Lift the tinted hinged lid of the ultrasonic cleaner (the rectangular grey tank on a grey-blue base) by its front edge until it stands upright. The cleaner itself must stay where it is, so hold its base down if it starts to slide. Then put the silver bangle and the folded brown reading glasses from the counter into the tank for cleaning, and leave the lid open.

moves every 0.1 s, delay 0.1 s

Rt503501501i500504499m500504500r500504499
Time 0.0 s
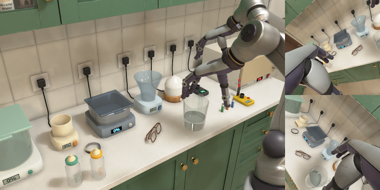C530 R568613517500600499418501558106t516488636i528615637m505616638r482616634 L548614439501600500582500443105t517512636i528385637m505384638r482384634

Rt499512501i501509496m500517495r498517493
Rt498523503i501507497m500518495r498517493
Rt497541502i501507497m500518494r498517492
Rt500541498i501507496m500517492r498516490
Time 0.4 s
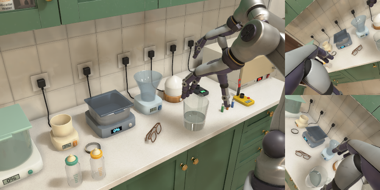C530 R568613517500600499418501558106t516503638i529622634m505631634r481631628 L548614439501600500582500443105t517512636i528385637m505384638r482384634

Rt504543491i501509495m500517491r498516490
Rt507541485i501508495m500514492r498515489
Rt507537481i501512493m500509495r499511491
Rt507532479i501512492m500506497r499509492
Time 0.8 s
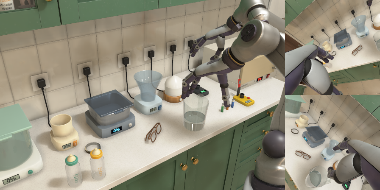C530 R568613517500600499418501558064t521562626i530633628m506651624r479651615 L548614439501600500582500443105t517512636i528385637m506384638r482384634

Rt507528475i501512492m500505498r499507494
Rt506521477i501507494m500505498r499505496
Ri501506495m500505498r500504496
Rt504505492i501506495m500505497
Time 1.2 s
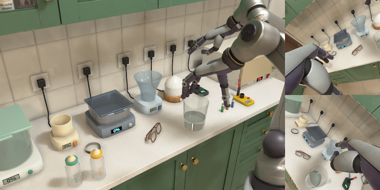C530 R568613517500600499418501558045t529589601i532645620m506657621r478659608 L548614439501600500582500443105t517512636i528385637m506384638r482384634

Ri501506495m500506496
R495506498t505500499i501505494m500506495
R486515495501502501500t505499499i501505494m500506495
R477526491502503502500t506499499i501505494m500505495
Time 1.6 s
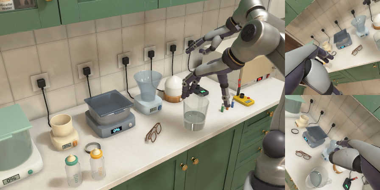C530 R567615516500600499418501558050t534592596i533652614m505664617r478660606 L548614439501600500582500443105t517512636i528385637m506384638r482384634

R470534487503504503500t506499499i501505494m500505495
R465539486503504503500t505500498i501505494
R464542486503504503500t505500499
R463543486503504504500t505501499
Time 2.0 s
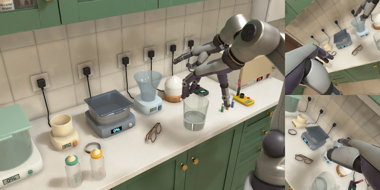C530 R551632511497600504422495563057t542591594i533659606m505670611r478660606 L548614439501600500582500443105t517512636i528385637m505384638r482384634

R463542487503504504500t505501499
R464541488503504504500t504501498
R465540488503504504500t504501497
R465539487503505504500t504501497
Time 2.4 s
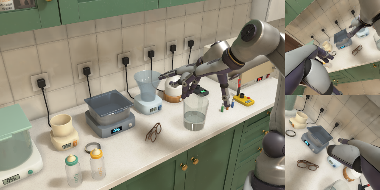C530 R537648506493599508426489567056t547592593i534659605m506670611r478660606 L548614439501600500582500443105t517512636i528385637m505384638r482384634

R465538486503505504500t504501496
R464540486503504504500t504501496
R464540487503504504500t503501496
R464538488502504504500t503501498
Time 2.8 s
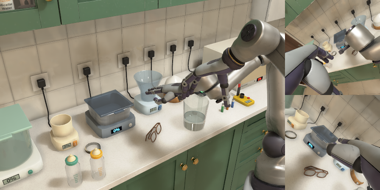C530 R520667500488598514433482572055t552593588i534659605m506670611r478660606 L548614439500600500582500443105t517512636i528385637m505384638r482384634

R464538487503504504500t503501498
R465537488503504504500t503501498
R465537489503505504500t502501497
R465538490504505504500t502501497
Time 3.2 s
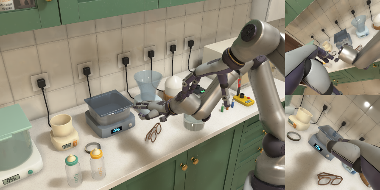C530 R504684495485597520439475575053t555595585i534659605m506670611r478660606 L548614439500600500582500443105t517512636i528385637m506384638r482384634

R467535490504505504500t502501497
R470532491503505504500t502501498
R474528493503504504500
R483518495503503503500
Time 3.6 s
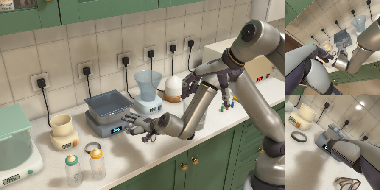C530 R492696492482595525445469578052t557596582i534659605m505670611r478660606 L548614439500600500582500443105t517512636i528385637m505384638r482384634

R493508498t500501499
R499501500500500501500
R500500500
Rt500500499
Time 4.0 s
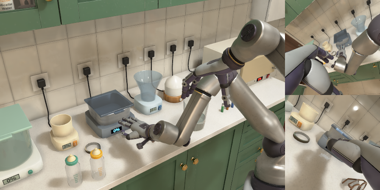C530 R489700491480594527447466578051t558597581i534659605m506670611r478660606 L548614439501600500582500443105t517512636i528385637m505384638r482384634

hold
R499500502
R495500509
R490500515
R488499517
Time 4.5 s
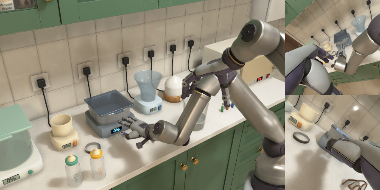C530 R487700494481594527447467578051t558597580i534659605m505670611r478660606 L548614439501600500582500443105t517512636i528385637m506384638r482384634

R489494516
R493485511
R496476506
R496468508501499501500
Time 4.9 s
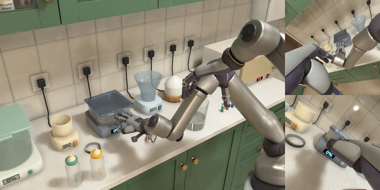C530 R483695499481594527447467578051t558597580i534659605m506669612r478660606 L548614439501600500582500443105t517512636i528385637m506384638r482384634

R493464513502498501500m500501498
R491463518503498502500t500500501m500502498
R489462521503497503500m500503497
R488465523503496503500m500503497
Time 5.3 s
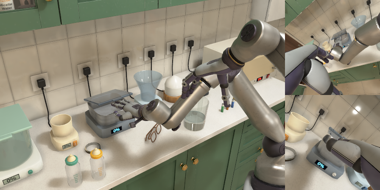C530 R481682505479593529446464576051t558597581i534659605m505670611r478660606 L548614439501600500582500443105t517512636i528385637m505384638r482384634

R486467525504496503500m500502497
R484470527504497503500t501500500m500502496
R483473530504497503500t502500501m500505493
R483478532504496503500
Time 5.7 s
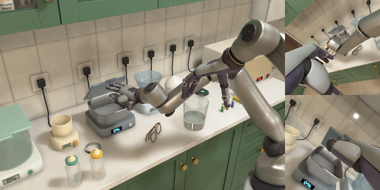C530 R475667516474591532443458571052t558597581i534659605m506671609r478660606 L548614439501600500582500443105t517512636i528385637m505384638r482384634

R482483532503497503500t500500499m500501498
R483488529503497503500t499500499
R484492527503497503500m500497504
R486495525502498503500m500492510
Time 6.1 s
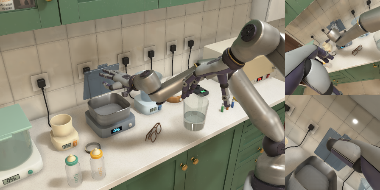C530 R466659531468588535441452565053t559597581i534659605m505673606r478660606 L548614439501600500582500443105t517512636i528385637m506384638r482384634

R486497523502498503500m500491512
R488499519t501500501m500490511
R490501517501499502500m500494507
R492500515501499502500t499500500m500500499
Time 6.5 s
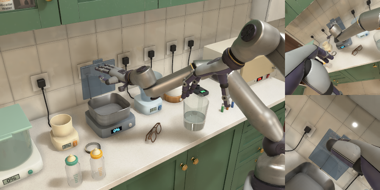C530 R461658540465586536441450563049t559597581i534659605m505665617r478660606 L548614439501600500582500443105t517512636i528385637m505384638r482384634

R494501510501499501500t499500499m500508490
R499500495501499501500m500507492
R505500480m500510488
R509499468t500500501m500505494
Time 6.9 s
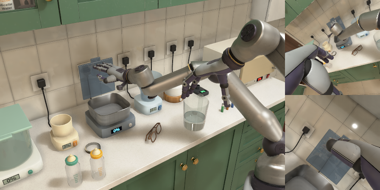C530 R459658541463585537441447561051t558597581i534659605m505669611r478660606 L548614439501600500582500443105t517512636i528385637m506384638r482384634

R511500464t501500501m500501499
R510500469t502500502m500497504
R507499476t502500501m500497504
R503500487t499500499
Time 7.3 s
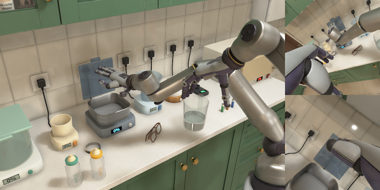C530 R463658528462585537441447561052t560597582i534659605m506671609r478660606 L548614439501600500582500443105t517512636i528385637m505384638r482384634

R501500496
hold
hold
Rt500500499
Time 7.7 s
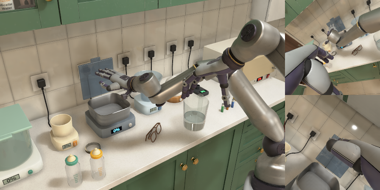C530 R463657525463585537441447561051t558597581i534659605m505670611r478660606 L548614439501600500582500443105t517512636i528385637m506384638r482384634

Rt509493509i499494507m500496504r500498502
Rt517466532i498480519m500486513r502478518
Rt500431552i496470525m500464523r508417526
Rt456406547i496463524m500457522r510386499
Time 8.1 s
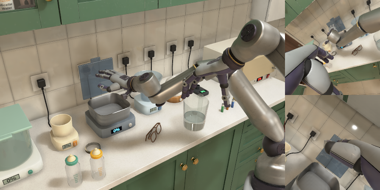C530 R463657525463585537441447561057t572581599i532648617m505662619r479649617 L548614439501600500582500443105t517512636i528385637m505384638r482384634

Rt443422527i497473515m500460514r509396465
Rt454452505r504444456
Rt481479496
Rt494492498r500496489
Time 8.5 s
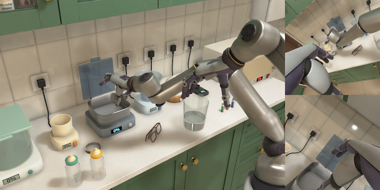C530 R463657525463585537441447561106t519490637i528616637m506617638r489532592 L548614439501600500582500443105t517512636i528385637m506384638r482384634

R500501499499500499500t498503500i499493501m500496500r500499496
R497507492498498497500t499511501i499488501m500491500
R494514484497495495500t499513501i499486501m500488500
R490521476494492492500i499488500m500488500
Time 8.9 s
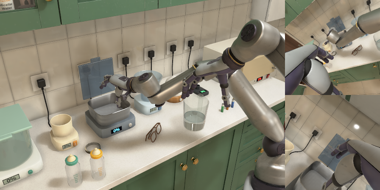C530 R462661522465588534437452560094t517496636i527604638m505609638r489531588 L548614439501600500582500443105t517512636i528385637m506384638r482384634

R488526470493490489500i499489500m500488500
R486528466492489488500t500501499i499489500m500488500
R486528466492490488500t500487497i499489500m500488500
R486529466492490488500i499489500m500488500
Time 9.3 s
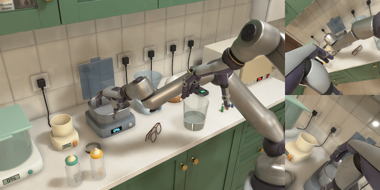C530 R458671510475595520423468555076t516502637i526593638m506596638r489531588 L548614439501600500582500443105t517512636i528385637m506384638r482384634

R487530468492489489500i499488500m500488500
R487532471492489489500i499488500m500488500
R487534473493490489500i499487500m500488500
R490530480495492491500i499494500m500488500
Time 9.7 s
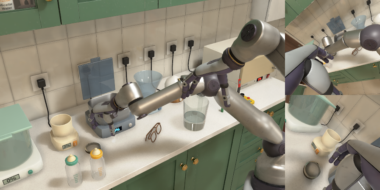C530 R451687494492600504410491543071t516490636i525576638m506579638r489531588 L548614439501600500582500443105t517512636i528385637m506384638r482384634

R493522487496494494500i499494500m500495500
R497511494m500495500
R499504498499500499500t500510502i500495499m500499499r500499499
Rt501525503i499490497m500492497r500499495
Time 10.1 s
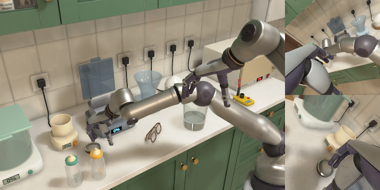C530 R450693490498600500408498538063t516491636i524570638m506572638r489531588 L548614439501600500582500443105t517512636i528385637m506384638r482384634

Rt500508501i500500499m500499500r500499500
Rt500506499i500503501r500500501
Rt500502499
Rt500506499
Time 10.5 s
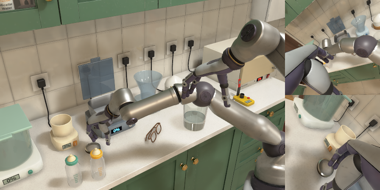C530 R450693490498600500408498539049t516504637i524569637m506570637r489530588 L548614439501600500582500443105t517512636i528385637m505384638r482384634

Rt500510499
Rt500513499
Rt500515500
Rt500515500
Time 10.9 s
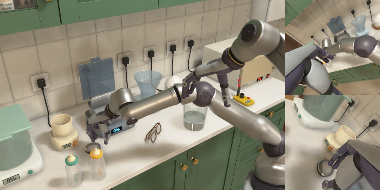C530 R450693490498600500408498539038t517516637i524571638m505570638r489530588 L548614439501600500582500443105t517512636i528385637m505384638r482384634

Rt500513500
Rt501510498i500494498m500495498r500500499
Rt502523493i499487496m500487495r500499496
R500502500t500502500i500501500m500501500r500501500
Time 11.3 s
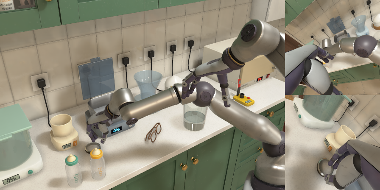C530 R450693490498600500408498539020t517532636i524568637m505568637r489530588 L548614439501600500582500443105t517512636i528385637m505384638r482384634

R500509499t500504500i500499500m500499500r500500499
R501514499t499491504i501508502m500508503r500501503
R501516500t499495502
R501516500
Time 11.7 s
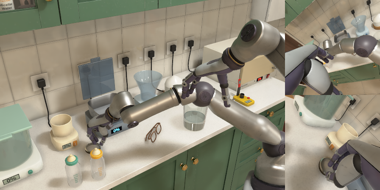C530 R450698490498600500408498539018t517534636i524569637m505569637r489531588 L548614439501600500582500443105t517512636i528385637m505384638r482384634

R500516500
R500514500
R499513500
R500511500
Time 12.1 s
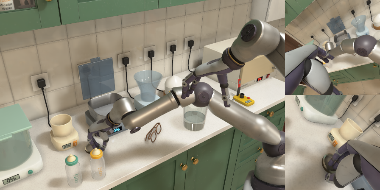C530 R450705490498600500408498539021t517533637i524570638m506570637r489531588 L548614439501600500582500443105t517512636i528385637m506384638r482384634

hold
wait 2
Rt500502500i500499500m500499500
Rt500505500i500496500m500496500
hold
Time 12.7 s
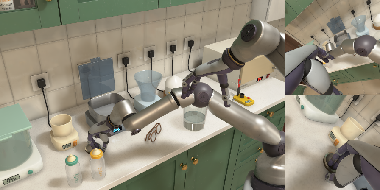C530 R450705490498600499408498539019t517533637i524569638m506569638r489531588 L548614439501600500582500443105t517512636i528385637m506384638r482384634

Rt500506500i500496500m500496500
Rt500506499i500496500m500496500
Rt500506499i500496500m500496500
Rt500506499i500496500m500496500
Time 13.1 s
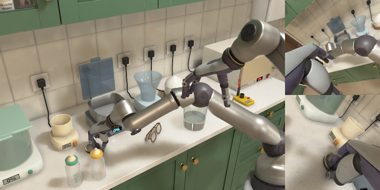C530 R450705490498600499408498539010t517538637i524564638m506564638r489531588 L548614439501600500582500443105t517512636i528385637m505384638r482384634

Rt500504500i500495500m500495500
Rt500499500i500495500m500495500
R499492501t500502499i500499499m500499499
R500480502t501512496i500495498m500496497r500499497
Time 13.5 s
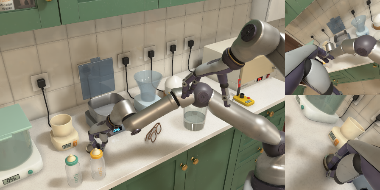C530 R450705490498600500408498539005t517539637i523560638m505560638r489531588 L548614439501600500582500443105t517512636i528385637m505384638r482384634

R503464503t502523491i499492496m500493495r500498495
R507453505t502518494i499492497
R509448508t501516494i499491496r500499495
R510450511500501500500i499490496r500499495
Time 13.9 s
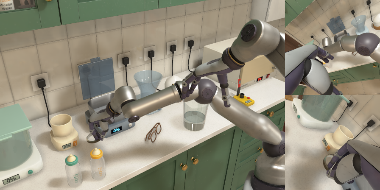C530 R452686492498600500408498539001t517543636i523561638m506560637r489529583 L548614439501600500582500443105t517512636i528385637m506384638r482384634

R511452520t501517494r500499495
R513458531500501499500t501516494m500493497r500499495
R513473540500502499500r500499495
R512486546r500499495
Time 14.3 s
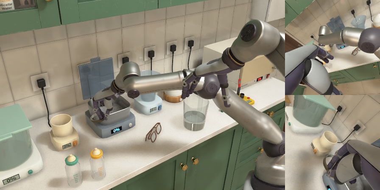C530 R458669505498600499409498541001t517543636i523561637m505560637r489528577 L548614439501600500582500443105t517512636i528385637m506384638r482384634

R511495550501501500500r500499495
R511500553501502500500t501517493m500492496r500500496
R508505551500502500500t502519492i499489495m500491495r500500497
R504510547t501517493i499490496m500492496r500501497
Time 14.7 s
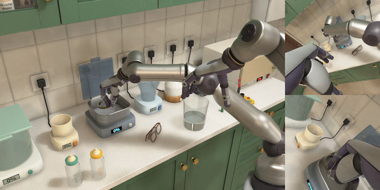C530 R462668527498600500410498543001t517543636i523561637m506560637r489527572 L548614439501600500582500443105t517512636i528385637m505384638r482384634

R500511536500501500500t501519493i499489496m500491496
R499509526t502521491i499487495m500490495
R499505512t502523491
Rt501518493i499489496m500492496
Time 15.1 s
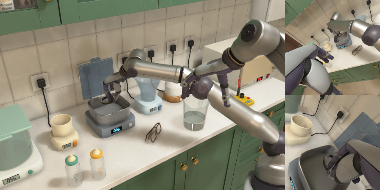C530 R463672539498600500410498543001t517543636i523561638m505560637r489528570 L548614439501600500582500443105t517512636i528385637m506384638r482384634

R500500500t501515495i499490497m500493497
Ri499490496
hold
R499500500
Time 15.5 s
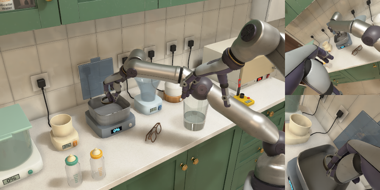C530 R463672539498600500410498544001t517542636i523561638m506560637r489528570 L548614439501600500582500443105t517512636i528385637m505384638r482384634

R497507501
R494517502
R491525503
R490529504
